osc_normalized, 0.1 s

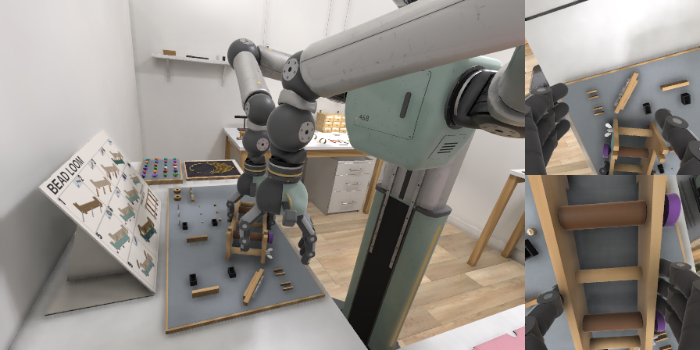R 446 -101 67, 0 0 -100, -89 45 0, 94, tips 0 -59 145, 23 53 147, 0 52 146, -23 52 146. L 499 127 151, 0 0 -100, 89 -45 0, 97, tips 0 58 145, 23 -57 147, 0 -57 147, -23 -57 146. Camera 720 466 456, -43 -82 -37, -90 43 9

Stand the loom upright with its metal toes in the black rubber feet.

[0.000, -0.001, 0.006, 0.000, 0.000, 0.000, -0.26, 0.000, 0.000, 0.000, 0.000, 0.000, 0.000, 0.000, 0.000, 0.000, 0.000, 0.000, 0.000, 0.000, 0.000, 0.000, 0.000, 0.000, 0.000, -0.53, 0.000, 0.000, 0.000, 0.000, 0.000, 0.000, 0.000, 0.000, 0.000, 0.000, 0.000, 0.000]
